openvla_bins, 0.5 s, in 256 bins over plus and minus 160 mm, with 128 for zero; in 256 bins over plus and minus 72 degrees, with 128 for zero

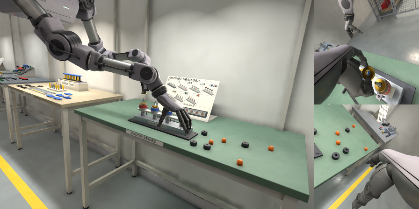R 65 88 741, -5 97 23, 95 12 -28, 96, tips 15 -12 123, 26 105 124, 5 106 125, -16 106 122, -40 102 103. L -75 -64 1095, -5 97 23, -33 -23 92, 17, tips 15 -23 109, 23 -66 110, 5 -44 63, -12 -42 56, -28 -40 51. Base. Camera 1235, 5 -97 -23

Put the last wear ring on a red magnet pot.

128 128 128 128 128 128 255 128 128 128 128 128 128 128 128 128 128 128 128 128 128 128 226 142 63 129 117 125 6 128 128 128 128 128 128 128 128 128 128 128 128 128 128 128 128 128 128
